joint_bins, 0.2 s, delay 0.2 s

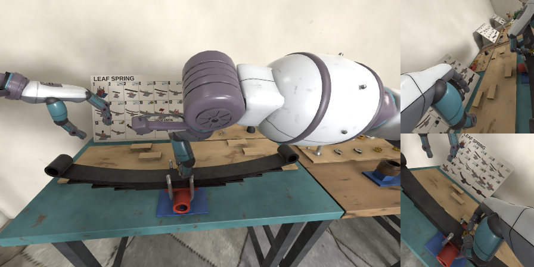R joints 129 37 -78 133 68 -91 81, 575 20 111, -6 3 -100, 97 25 -5, 2, tips 24 41 134, 27 73 136, 9 54 85. L joints -25 105 71 110 116 -46 -20, 718 298 169, 17 -20 -97, -63 73 -26, 57, tips 21 -19 153, 30 -97 155, 6 -96 155. Torso joints 278. Base. Head -4 31. Camera 268 -6 400, 85 -6 -52, -7 -100 0

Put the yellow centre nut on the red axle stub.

128 128 128 128 128 128 128 1 128 128 128 128 128 128 128 128 128 128 128 128 128 128 128 128 121 128 128 128 128 128 128 128 128 128 128 128 128 128 128 128
